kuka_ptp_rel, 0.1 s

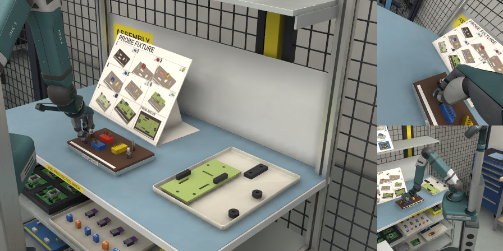R joints 18 40 129 -29 0, 515 -134 897, 5 -2 -100, 95 -31 6, 0, tips 18 44 123, 17 53 124, 7 44 67. Torso joints 718. Base. Camera -906 -447 1608, 91 -1 -42, 0 -100 1

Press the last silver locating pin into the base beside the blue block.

SET_thumb({thumb_x -0.2, thumb_y -0.6, thumb_z 1.0})
SET_middle({middle_x 0.0, middle_y 0.1, middle_z -1.7})
